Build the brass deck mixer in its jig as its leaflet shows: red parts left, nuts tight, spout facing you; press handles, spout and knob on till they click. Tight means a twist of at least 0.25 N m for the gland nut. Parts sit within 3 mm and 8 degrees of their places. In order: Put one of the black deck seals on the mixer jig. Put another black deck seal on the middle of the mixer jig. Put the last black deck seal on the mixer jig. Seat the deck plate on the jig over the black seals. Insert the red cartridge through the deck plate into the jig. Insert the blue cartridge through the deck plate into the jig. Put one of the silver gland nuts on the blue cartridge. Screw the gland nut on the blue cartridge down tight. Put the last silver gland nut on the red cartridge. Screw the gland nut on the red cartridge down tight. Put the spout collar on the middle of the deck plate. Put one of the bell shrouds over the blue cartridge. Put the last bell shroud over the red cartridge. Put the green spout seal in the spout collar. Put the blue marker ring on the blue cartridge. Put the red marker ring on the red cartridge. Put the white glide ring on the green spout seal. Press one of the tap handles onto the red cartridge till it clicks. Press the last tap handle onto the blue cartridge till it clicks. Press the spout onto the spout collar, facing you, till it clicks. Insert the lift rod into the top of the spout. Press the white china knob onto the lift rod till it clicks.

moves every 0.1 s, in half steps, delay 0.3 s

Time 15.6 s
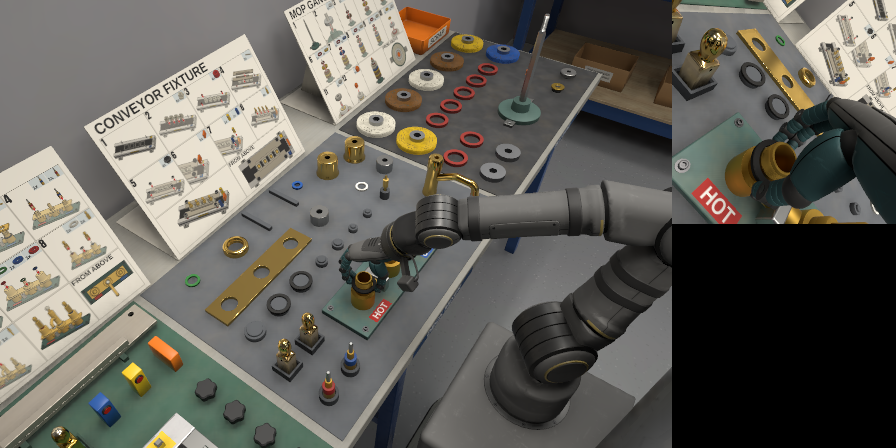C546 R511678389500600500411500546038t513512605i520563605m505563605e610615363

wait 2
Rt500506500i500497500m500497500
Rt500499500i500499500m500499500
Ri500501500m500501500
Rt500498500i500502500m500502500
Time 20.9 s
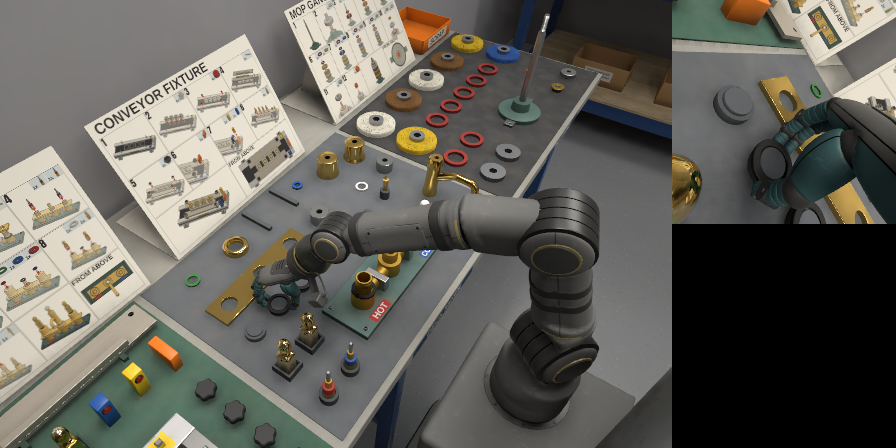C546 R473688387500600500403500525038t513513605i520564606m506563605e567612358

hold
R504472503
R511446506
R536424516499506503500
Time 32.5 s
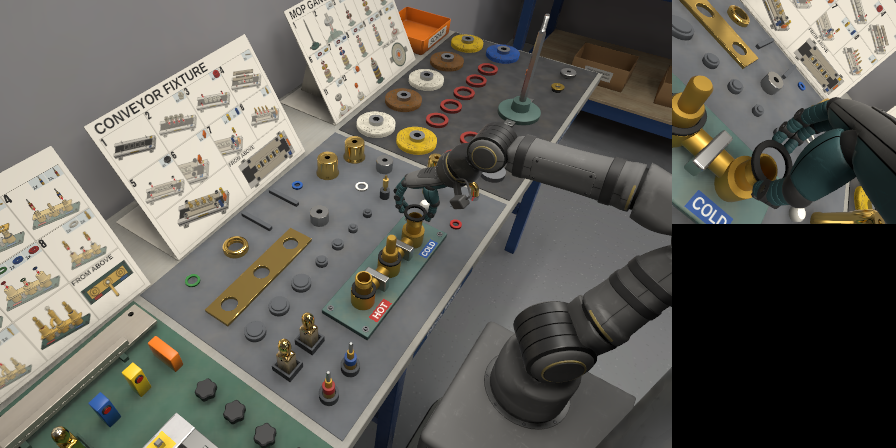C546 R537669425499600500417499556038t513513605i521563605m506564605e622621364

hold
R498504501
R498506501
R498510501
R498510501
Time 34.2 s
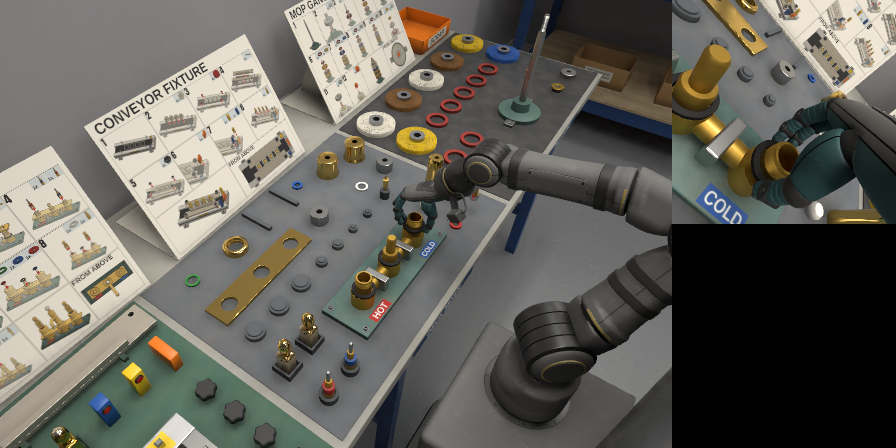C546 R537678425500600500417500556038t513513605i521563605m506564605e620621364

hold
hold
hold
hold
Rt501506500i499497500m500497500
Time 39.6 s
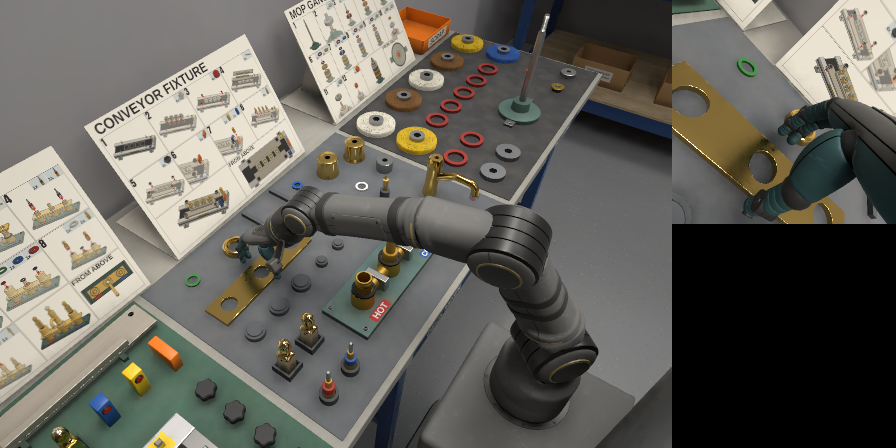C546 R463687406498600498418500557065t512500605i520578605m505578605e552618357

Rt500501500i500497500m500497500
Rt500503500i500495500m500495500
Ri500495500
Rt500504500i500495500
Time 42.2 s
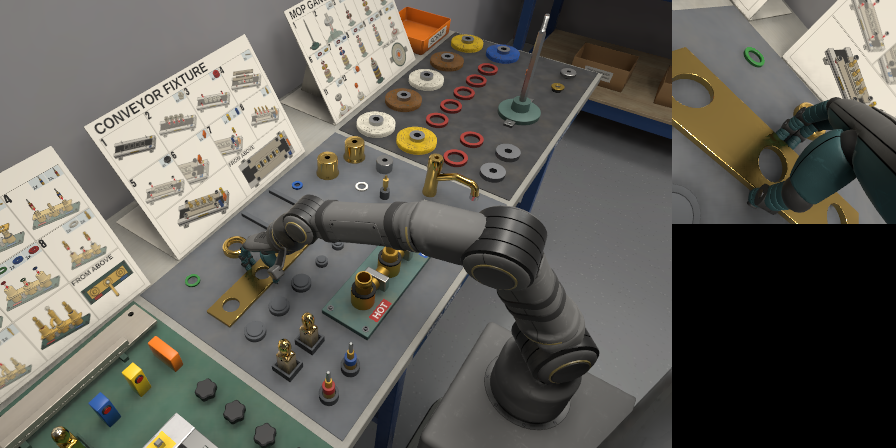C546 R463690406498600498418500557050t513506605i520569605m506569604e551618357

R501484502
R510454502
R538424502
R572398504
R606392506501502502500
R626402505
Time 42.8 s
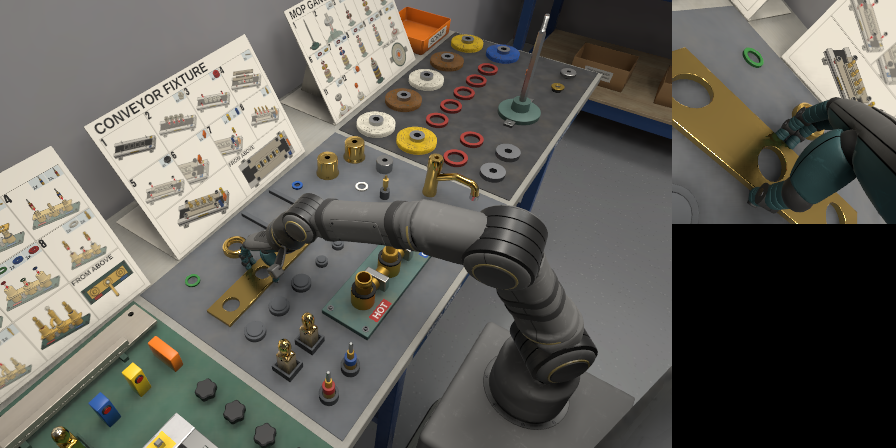C546 R464686406498600498418500557050t512507605i520569605m506570605e554617357

R636410507
R640418507
R640420507
R640422507499502498500
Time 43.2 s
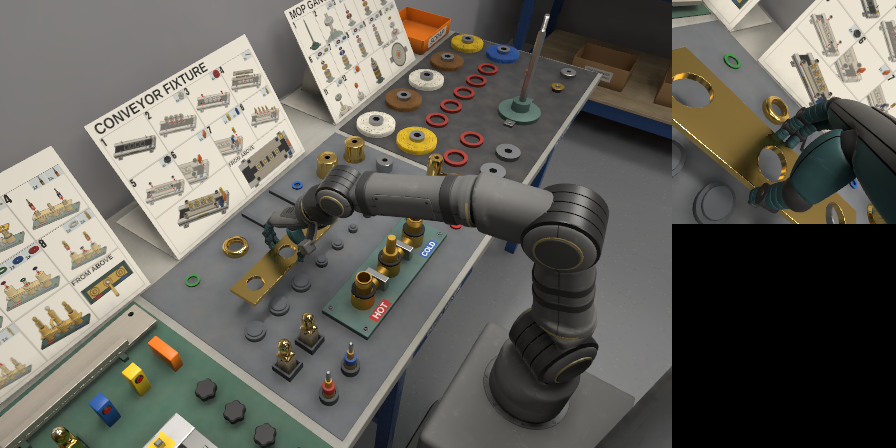C546 R482671406497600498418499558050t512507605i520569605m506570605e576610361

R642440507
R642462507e642550515
R633492506e629556506
R614510504
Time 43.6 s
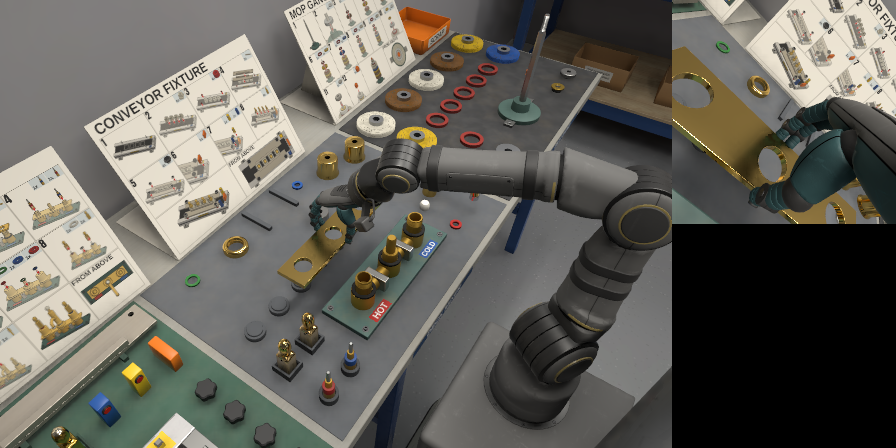C546 R503660407497600498419499558050t512508605i520569605m506570605e601613369

R579514503
hold
R516500501
hold
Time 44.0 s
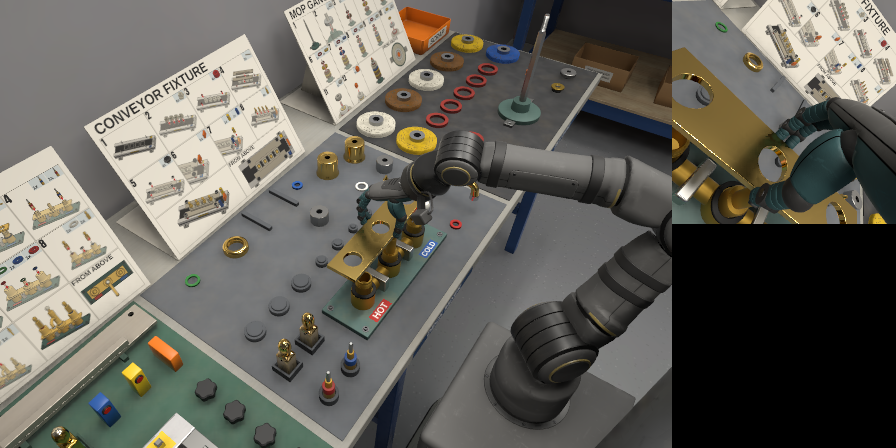C546 R522661407497600498419499558050t512507605i520569605m506570605e620621369

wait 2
R501508502502502499500
R500522500
R500532500502504499500
R500534500
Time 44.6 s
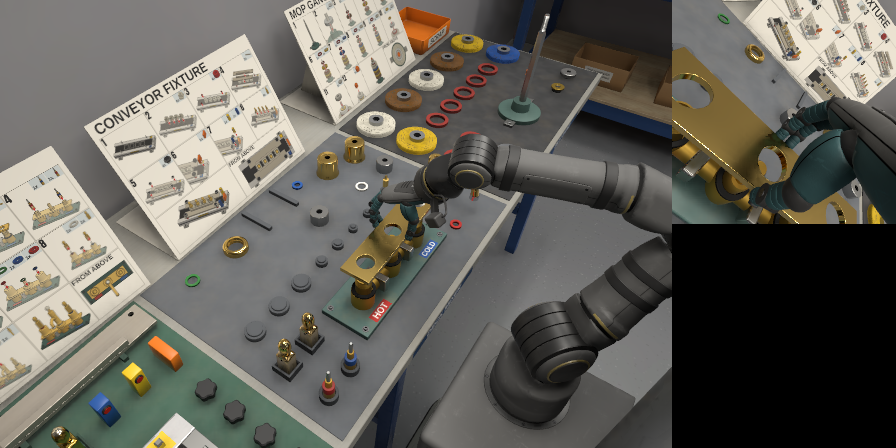C546 R524661407498600498419499558050t512508605i520569605m506570605e621622368

R500528500t506542487i498477495m499481495
R500522500500500500500
R500516500
R501512502
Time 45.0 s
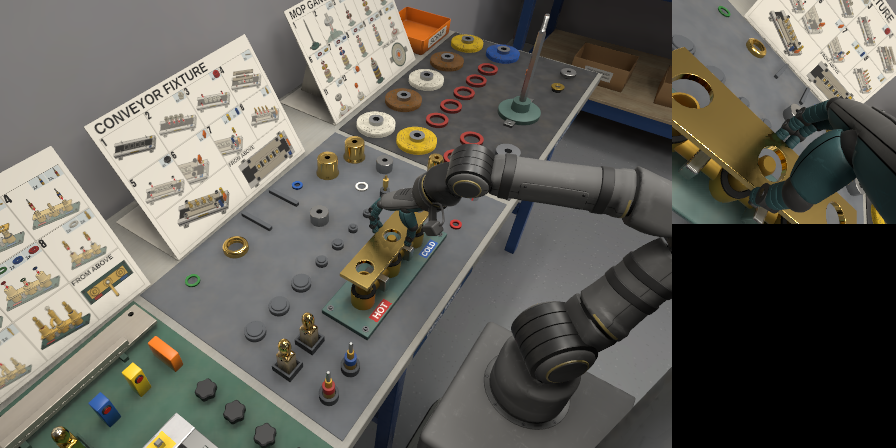C546 R524667407498600499420499560050t512508605i520569605m506570605e621622367

R501512502
R501512502
R501522502
R501534502t502543486m499482495
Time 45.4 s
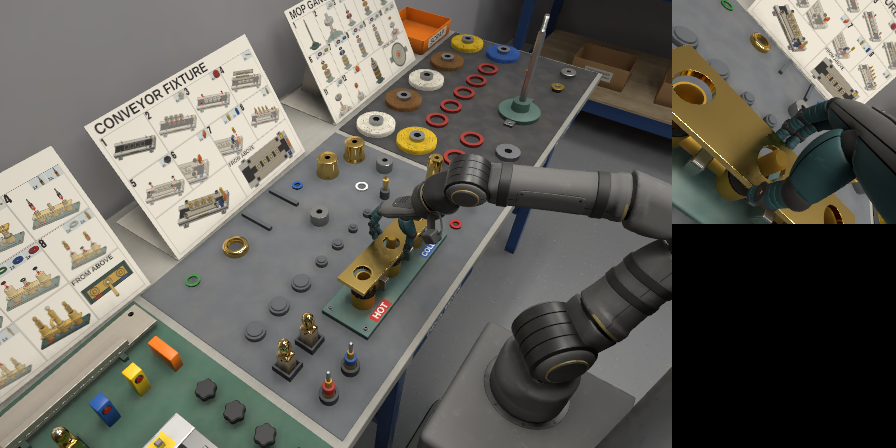C546 R524670407498600499420499560050t514507605i520569605m506569605e621622367

R500544500
R500548500
R498532501t502534489i498477495m500483495
Rt503527489i499480495m500487496
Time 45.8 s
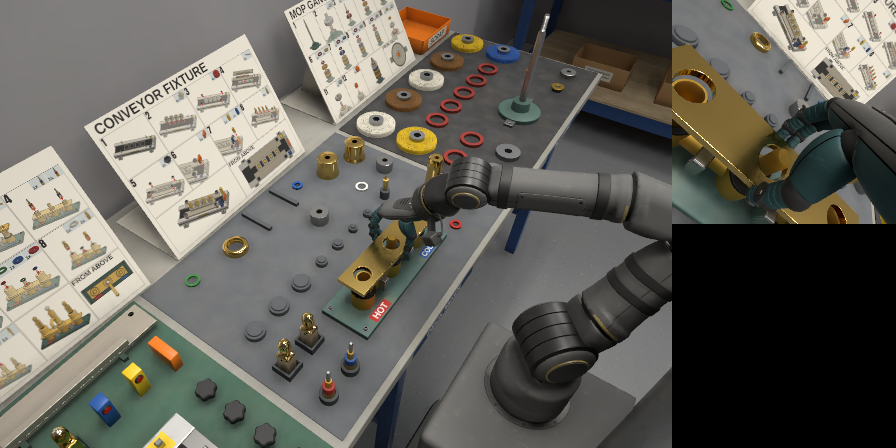C546 R524672407497600499420498560049t514508605i520569605m505569605e621621366

R498520501
hold
hold
hold
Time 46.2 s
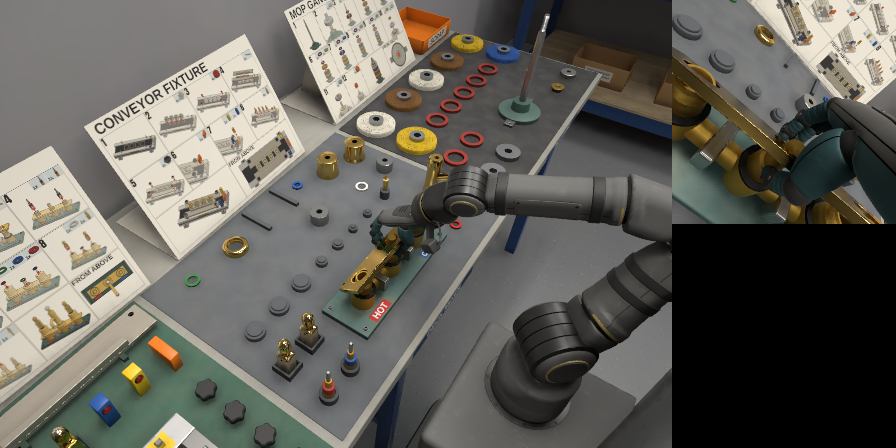C546 R524675407498600498420499560023t514526601i519562605m505560603e620621366

Rt501514496i499490498m500494498
R500514500t500501500i500499500m500499500
R500510500t500499500i500501500m500501500e508506503
R500504500i500499500
R500502500t500499501i500499500
R500498500t500498501i500499500m500500499
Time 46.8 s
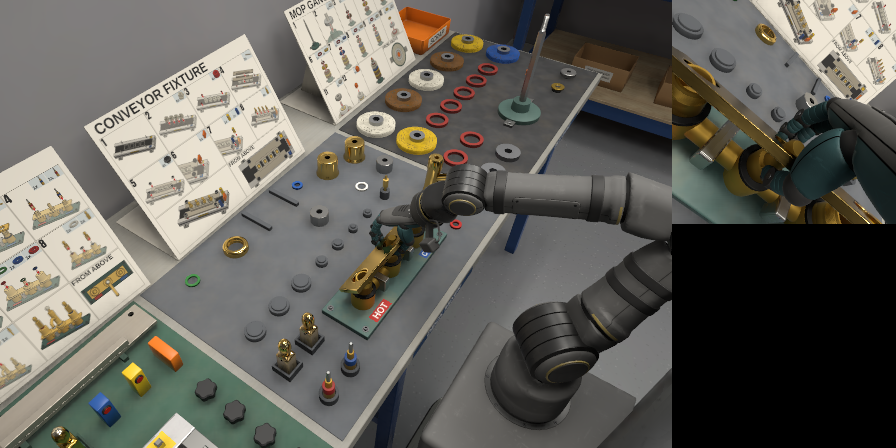C546 R524675407499600498420500560024t514526601i520564605m505561604e620621366

Rt500494502i500503500m500504500
Rt500493501m500504499
Ri500503500
Rt500494501i500502500m500502500
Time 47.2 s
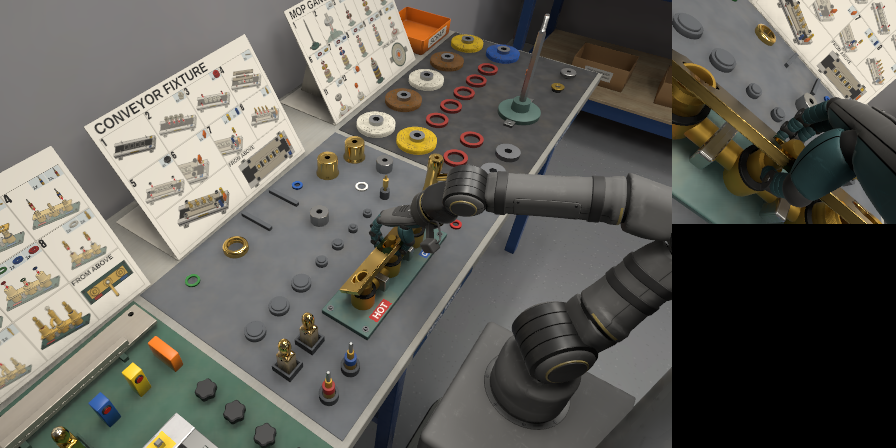C546 R524675407498600499420499560027t514525601i520566605m505563604e621622367

R500500500t499490502i500503500m500503501
Rt499492502i500503500m500504501
Rm500503501
Rt499496501i500503500m500504501
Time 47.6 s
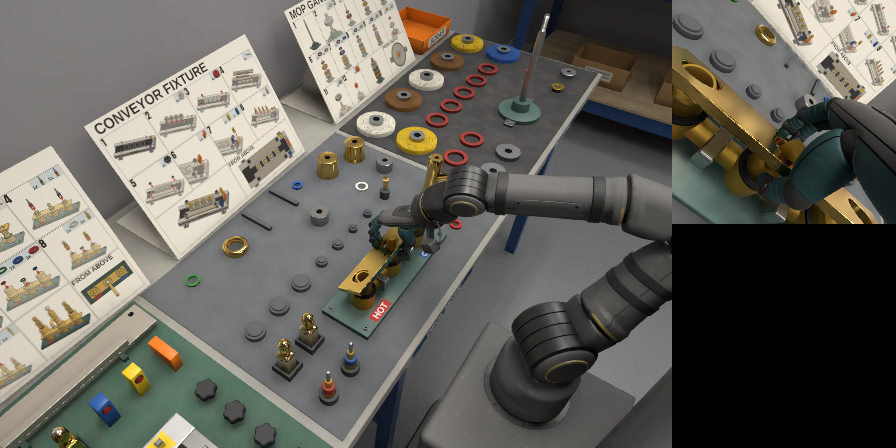C546 R524675407498600499420499560039t514517602i520570605m505568604e621622367

hold
Ri499502500
Ri500499500m500499500
Ri500497500m500497500
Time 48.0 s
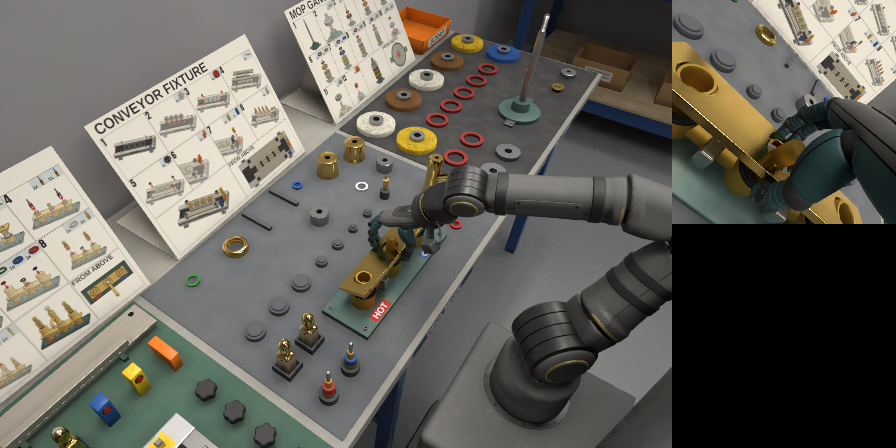C546 R524675407498600499420499560052t513509604i520574605m505574605e621622367

Ri500496500m500496500
hold
Ri500497500
Rt500504500m500498499
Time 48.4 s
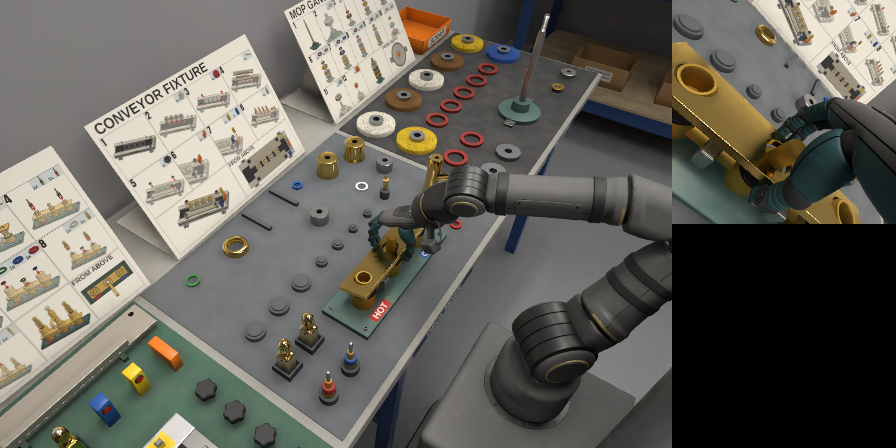C546 R524675407498600499420499560051t512509605i520572605m505573605e621622367

Rt501506500i500497500m500497499
Rt500503500i500498500m500499499
Rt500496500i500502500m500502500
Rt500493500i500504500m500504500
Rt500492500i500504500
hold
R498500501499500498500t500497500
R498498501497500493500t500499500
R496496502491498486500
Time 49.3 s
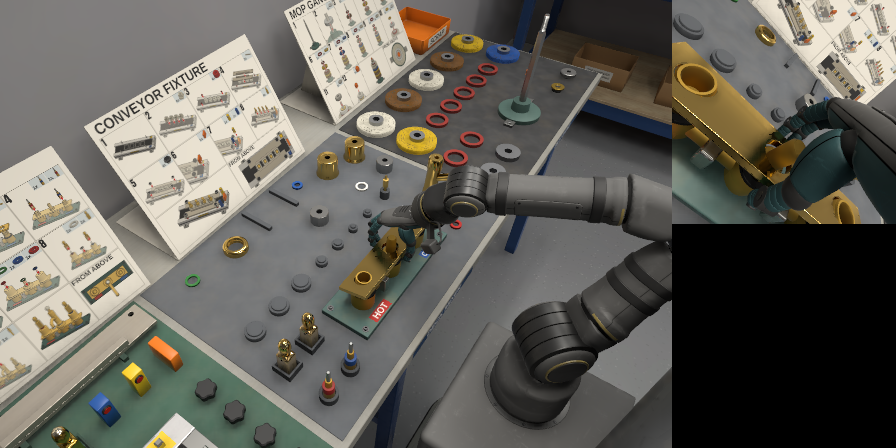C546 R524675407498600499420499560060t512503605i520576605m505576605e621622367

R495494503488498479500
R493492503484498475500
R493492503486498474500
R495494503486498475500
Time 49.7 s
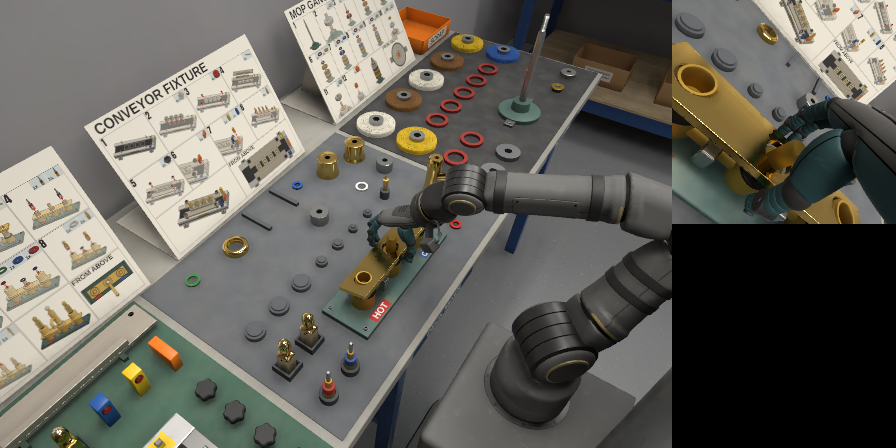C546 R524675407502600497420504559063t512501605i520577605m505576605e618620368

R496496502490498483500
hold
hold
Rt500501500i500496500m500497500
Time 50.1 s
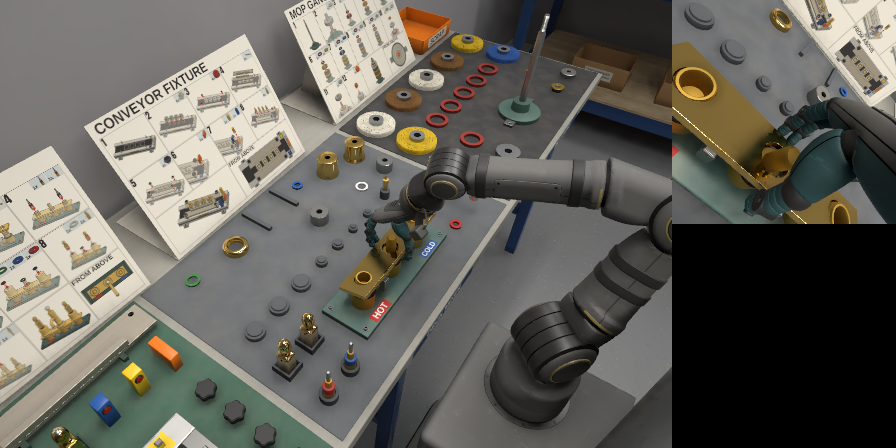C546 R524673407516598489420519557063t512501605i520577605m505576605e611616370

Rt500504500i500494500m500495500
Rm500495500
Ri500499500m500495500
Rt500503500m500501500
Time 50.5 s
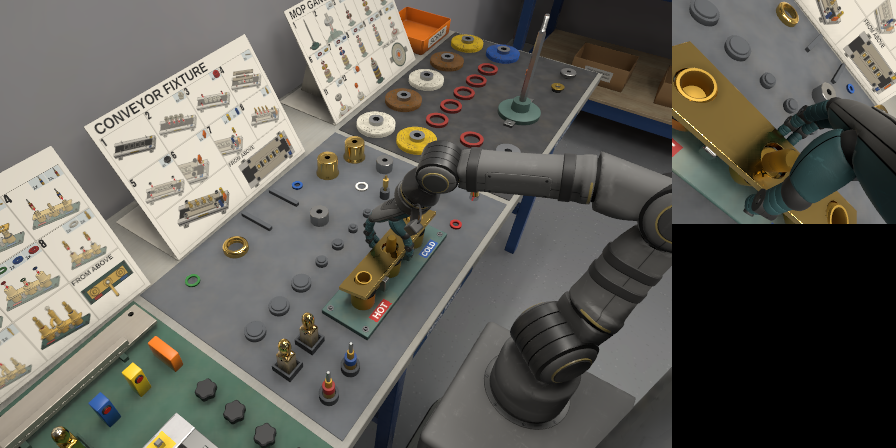C546 R524673407518597487421522557061t512502605i520575605m505575605e610616371

Rt500503500m500501500
Rt500503500
Rt500503500
Rt500503500i500497500m500497500
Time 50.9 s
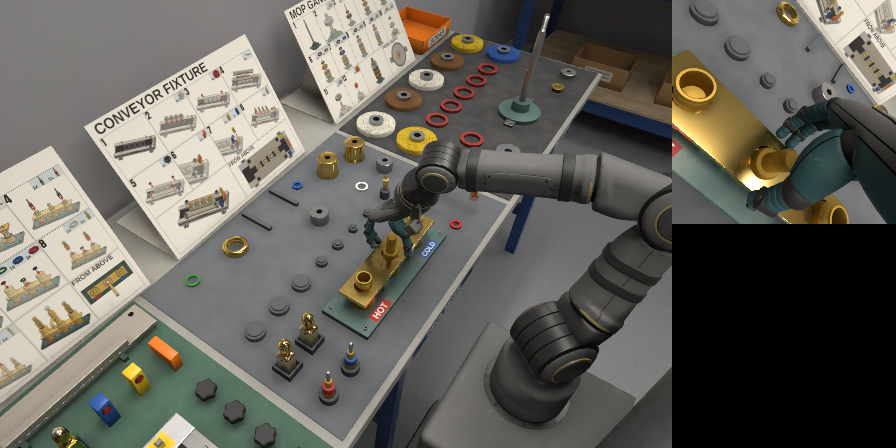C546 R524673407518597487421522557054t512506605i520573605m505573605e610616371

Rt501515499i499491500m500491499
Rt500501500i500496500m500495500
Rt501511499i500493500m500494500
Rt500494500i500502500m500501500
hold
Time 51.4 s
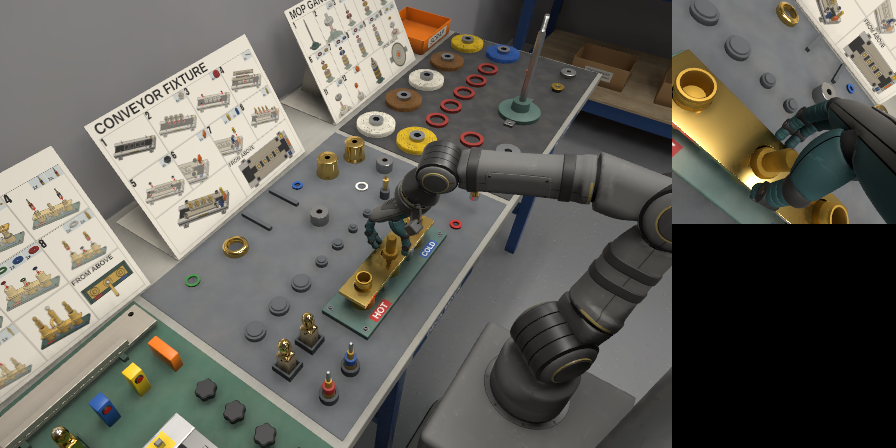C546 R524673407518597487421522557039t513516605i520567605m505568605e610616371

Ri500503500m500502500
hold
hold
hold
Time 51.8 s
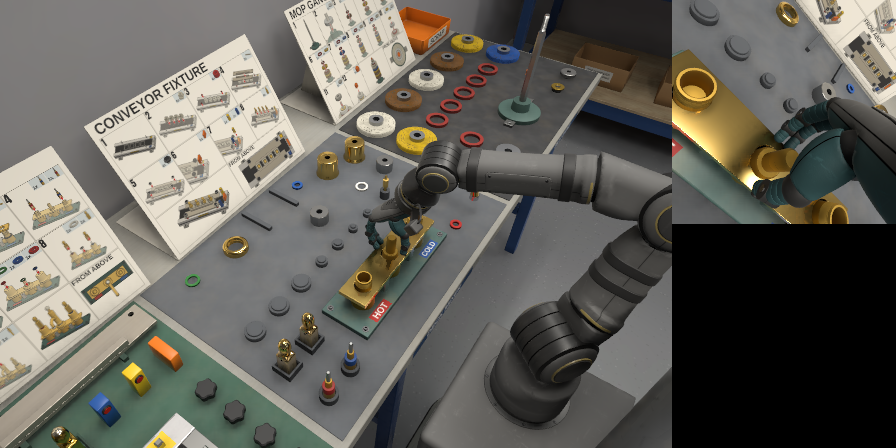C546 R524673407518597487421522557044t513511605i520568605m505568605e610616371

hold
R498500501
R498502501
hold
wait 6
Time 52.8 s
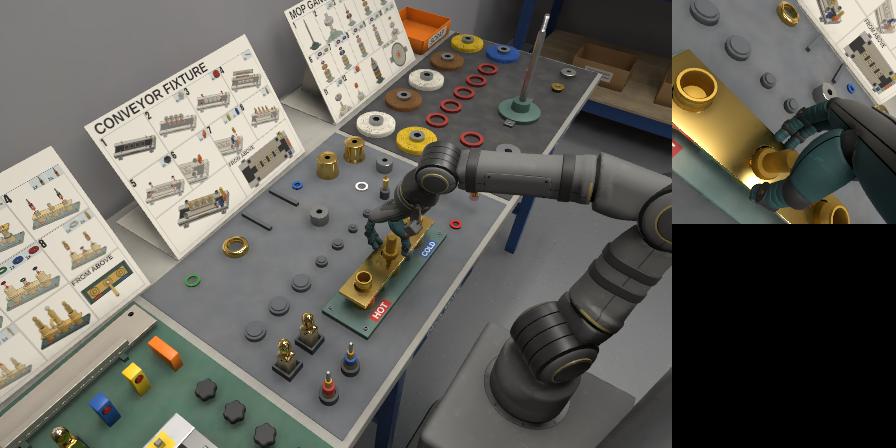C546 R524674407518597487421522557046t513510605i520568605m505568605e610616371

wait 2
R496474495
R493452486501498502500t500504500i500497500m500497500
R478442453502492504500t500506500i500495500m500495500e508504503
R464450418503484507500i500495500e509504505
R450468384505478511500t500504500i500495500m500496500e503502505
R444482365506476513500t500508499i500496500m500496500e496498502
R440494358504474514500t500501500i500498500m500498500e487494500
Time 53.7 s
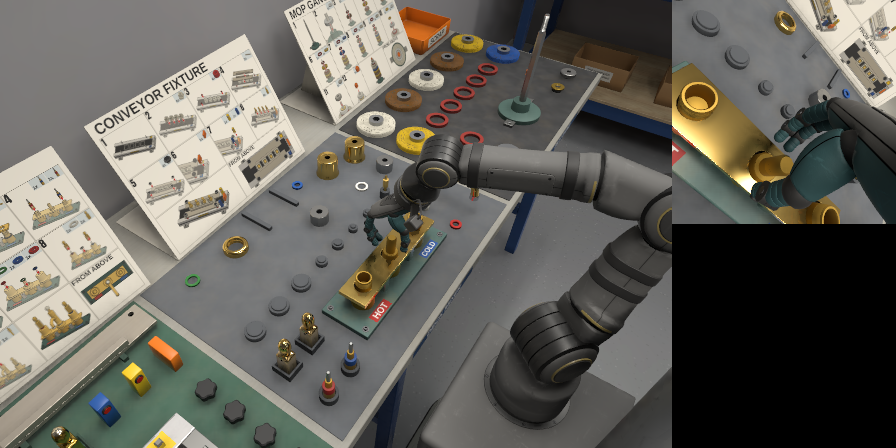C546 R522667403517598488419521555039t513514605i520565605m505565605e611616371

R439500356504474514500t500507498i500496499m500496499e476490496
R439504354504474514500t500498500i500501500m500501500e466486494
R439506354504474514500i500501500m500501500
R439512356504474514500
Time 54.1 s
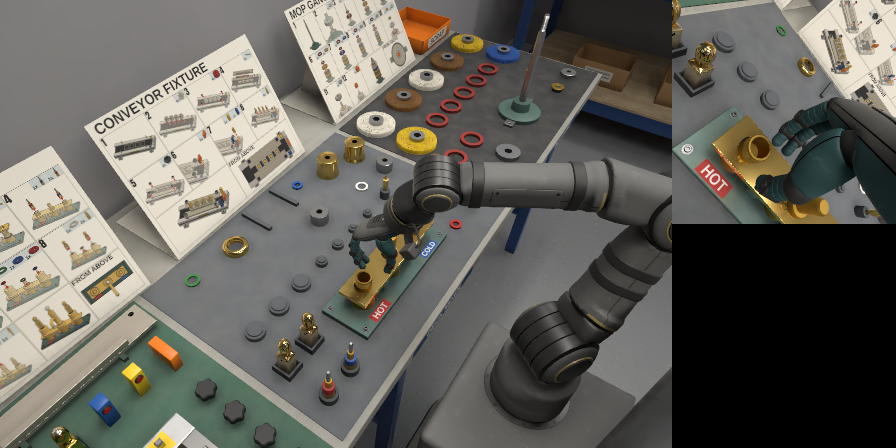C546 R513664383512599493412514545030t513519604i520561605m505561605e609616371

R440516358504474514500
R447524372504476514500
R454528391503480512500
R469524428500486509500
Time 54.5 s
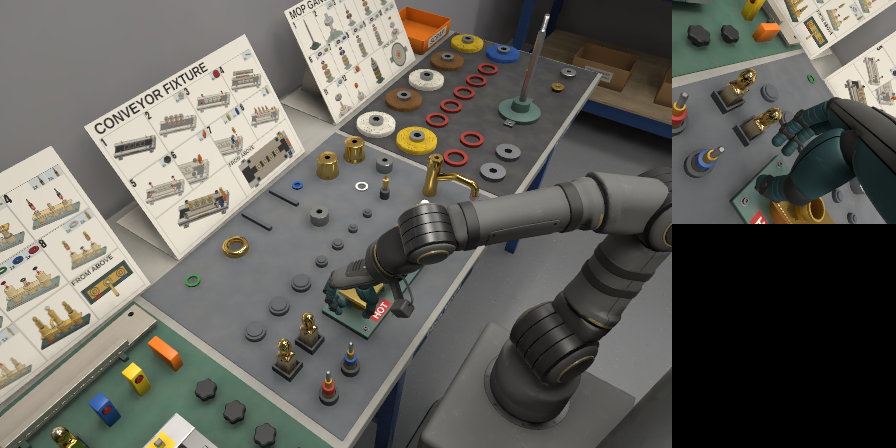C546 R503665361506600498406506533031t513518604i520561605m505562605e602613368

hold
hold
hold
hold
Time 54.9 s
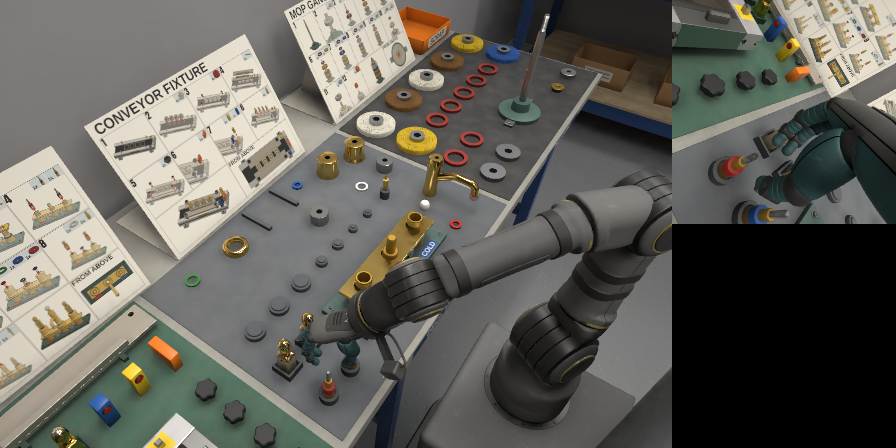C546 R496669345501600501403500523032t513517604i520562605m505562605e596611365

hold
hold
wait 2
R499498503
hold
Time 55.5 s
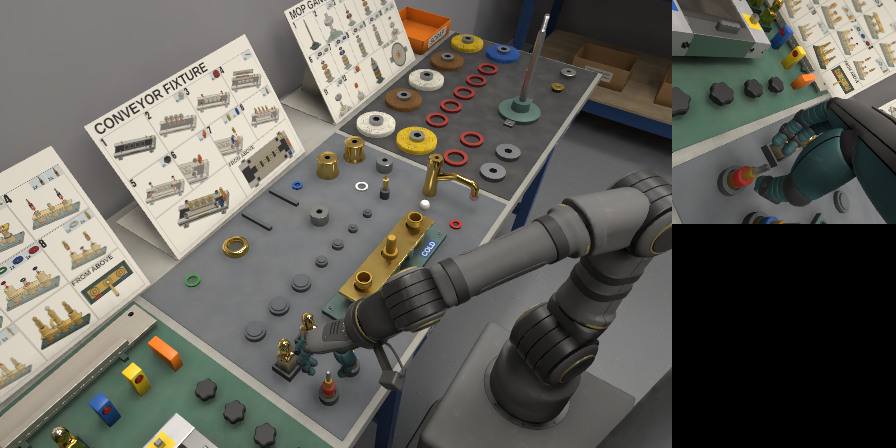C546 R495669344500600500403500522032t513517604i520562605m505562605e596611365

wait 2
R501526502
R501554502
R504578503
R503580501502500499500
R502560504
R501534502
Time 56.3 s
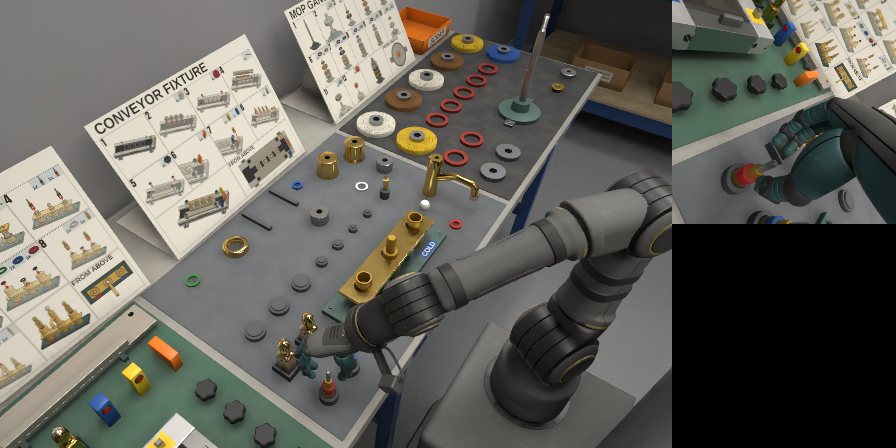C546 R495676344500600500403500522032t513517604i520562605m505562605e594610364

hold
Rt500502500i500498500m500498500
Rt500504500i500496500m500496500
Rt500504500i500496500
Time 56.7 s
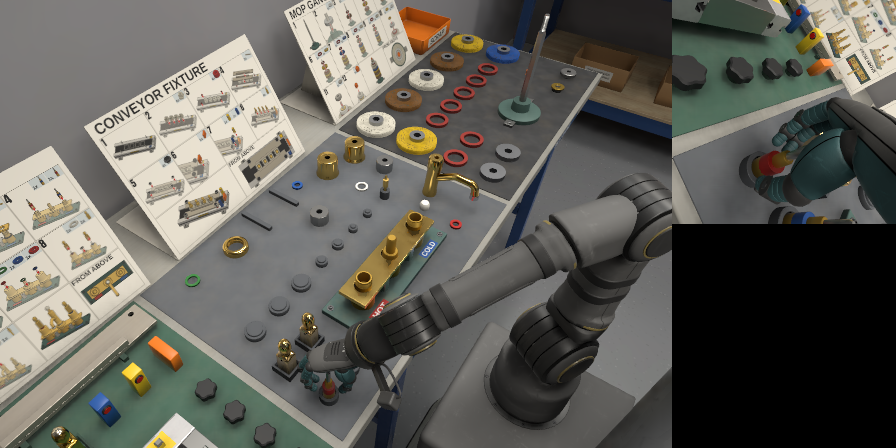C546 R496683344500600501403500522032t513517604i520562605m505562605e593610362

Rt500504500i500496500m500496500
Rt500503500i500496500m500496500
Rt500503500i500496500m500496500
Rt500503500i500496500m500496500
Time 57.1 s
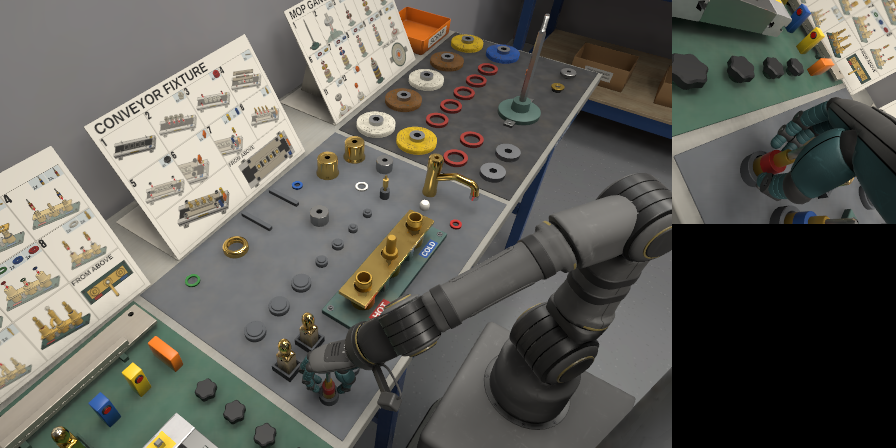C546 R496683344500600501403500522024t513521604i520558605m505558605e593610362

Rt500503500i500496500m500496500
Rt499503500i500496500m500496500
Rt499499500i500497500m500496500
Rt500502500i500499500m500499500
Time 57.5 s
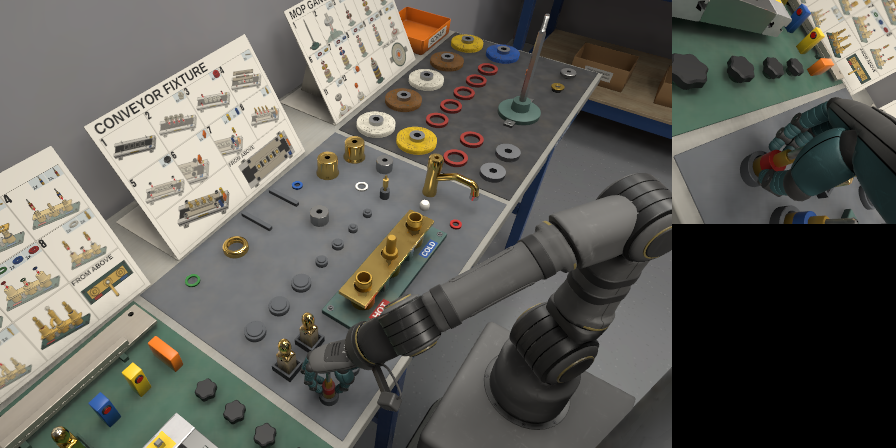C546 R496683344500600501403500522017t513524604i520553605m505553605e593610362

Rt501507498i499498499m500499499
Rt501512497i499497499m500497498
hold
Rt501510497i499494498m500495498
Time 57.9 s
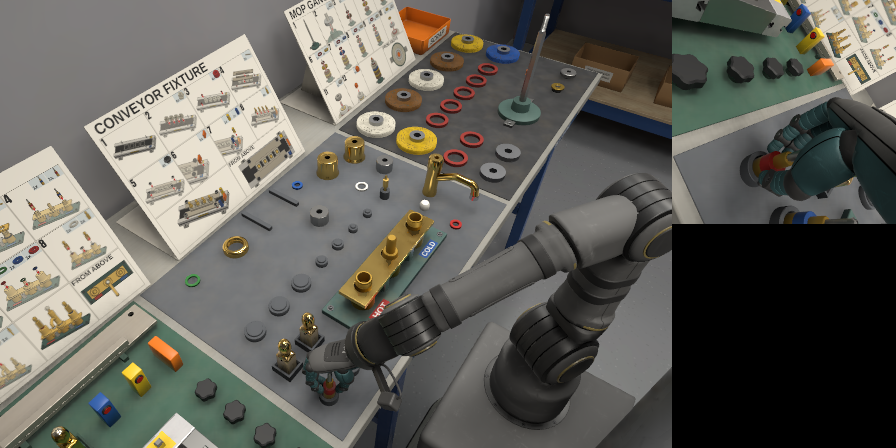C546 R496683344500600501403500522015t513524605i520552605m505552605e593610362

hold
hold
R499472503
R500444504t501508498i500495499
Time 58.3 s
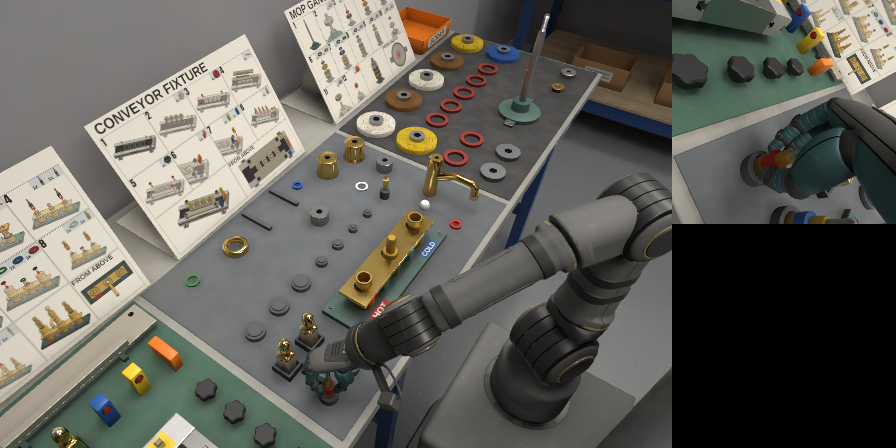C546 R496683344500600501403500522013t513526604i520552605m505552605e593610362

R503410516t500506499i500496499m500496499e527506525
R510390531
R516380548t501508498
R521384563499502498500t501510497m500496498
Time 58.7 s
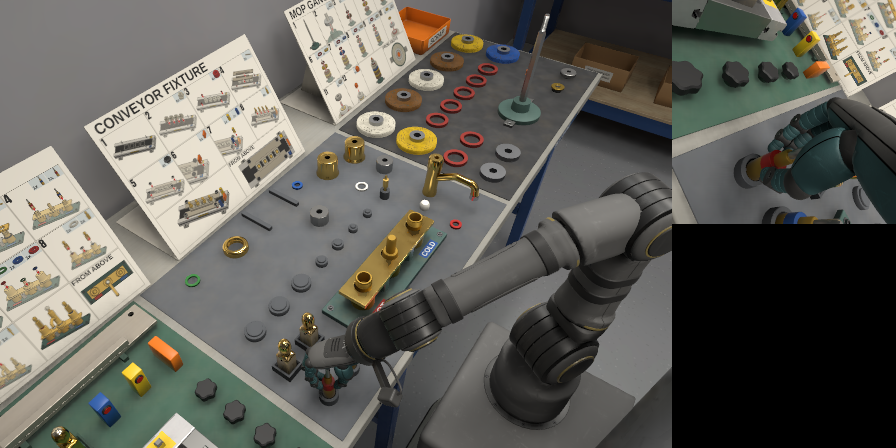C546 R496677344500600501403500522014t513525604i520552605m505552605e595610364

R526412580t501511497i499495499m499495498
R530446597
R535480614500502500500t501510497e549522530
R538500624500504500500i499495498m500495498e550526532
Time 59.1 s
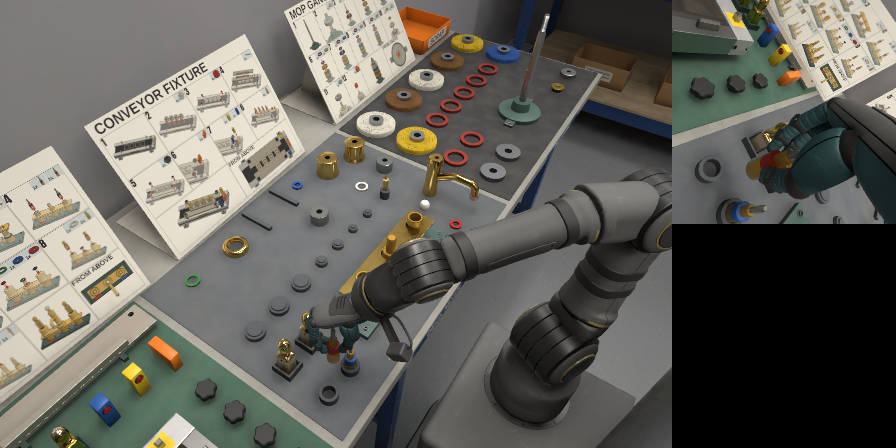C546 R499659353500600500403500523013t513526604i521552605m505552605e601612368

R543512630
R542518628500504500500
R539522616
R532522598
